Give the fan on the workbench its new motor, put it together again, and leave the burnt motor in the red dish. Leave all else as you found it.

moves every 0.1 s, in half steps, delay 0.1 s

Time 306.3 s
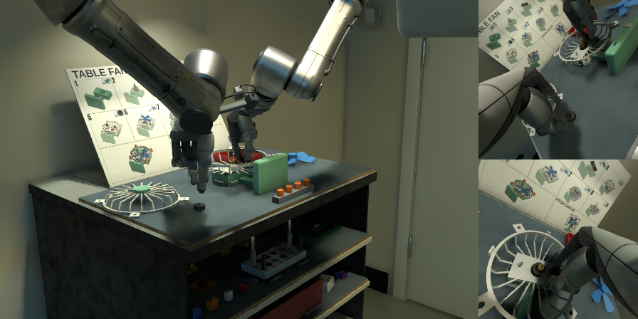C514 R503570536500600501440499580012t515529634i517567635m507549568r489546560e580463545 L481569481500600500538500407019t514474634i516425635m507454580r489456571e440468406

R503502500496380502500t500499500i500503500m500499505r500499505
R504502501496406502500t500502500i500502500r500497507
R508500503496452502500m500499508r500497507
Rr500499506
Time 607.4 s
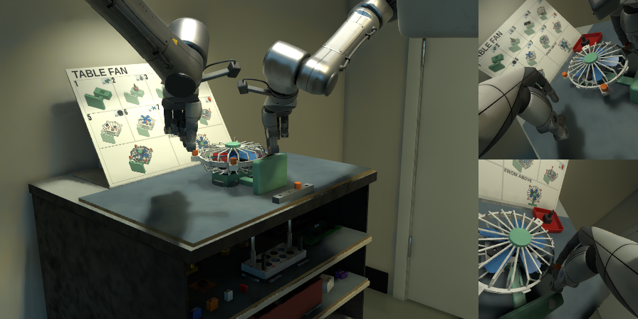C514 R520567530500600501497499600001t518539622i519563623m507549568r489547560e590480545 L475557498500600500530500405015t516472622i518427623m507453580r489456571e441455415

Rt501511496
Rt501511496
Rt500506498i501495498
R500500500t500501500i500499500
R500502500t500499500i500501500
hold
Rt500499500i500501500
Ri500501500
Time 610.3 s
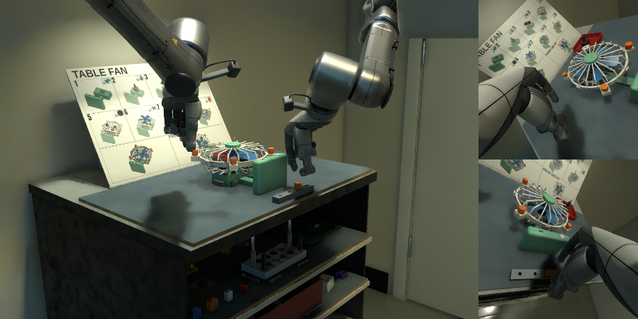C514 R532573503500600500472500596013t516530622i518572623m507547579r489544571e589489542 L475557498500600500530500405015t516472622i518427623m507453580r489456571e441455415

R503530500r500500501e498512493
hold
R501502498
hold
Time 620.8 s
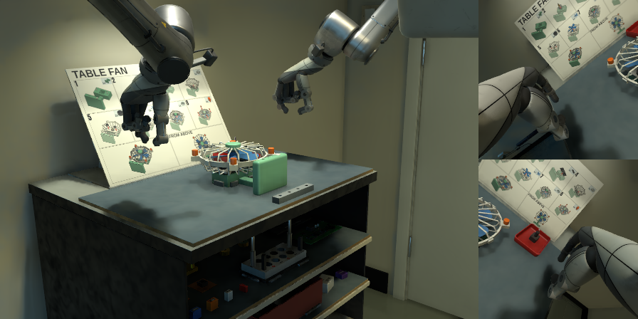C514 R537552572499600500421500561015t516529622i517573623m507547580r489544571e628448556 L458552488500600500567500426015t516472622i518427623m507453580r489456571e438451405

hold
hold
L501498498
R502498497
hold
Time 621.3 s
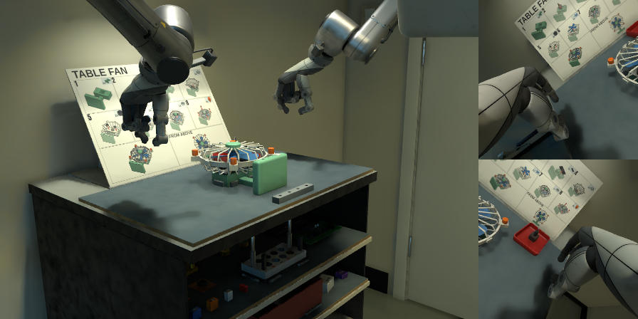C514 R537552572500600500421500561015t516529622i517573623m507547580r489544571e628448555 L458552488500600500567500426015t516472622i518427623m507453580r489456571e438451405

hold
hold
hold
hold
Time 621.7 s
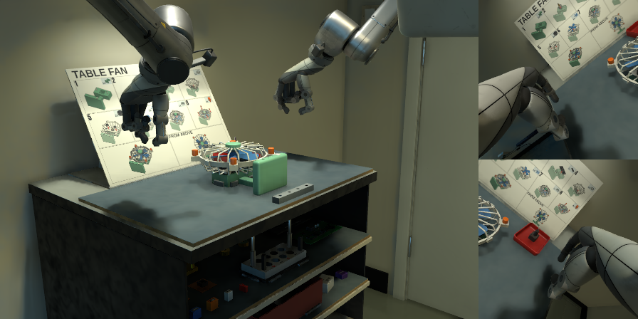C514 R537552572500600500421500561015t516529622i517573623m507547580r489544571e628448555 L458552488500600500567500426015t516472622i518427623m507453580r489456571e438451405

hold
hold
hold
hold
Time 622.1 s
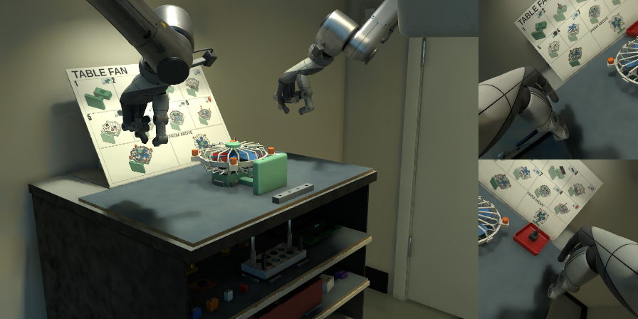C514 R537552572500600500421500561015t516529622i517573623m507547580r489544571e628448555 L458552488500600500567500426015t516472622i518427623m507453580r489456571e438451405

done
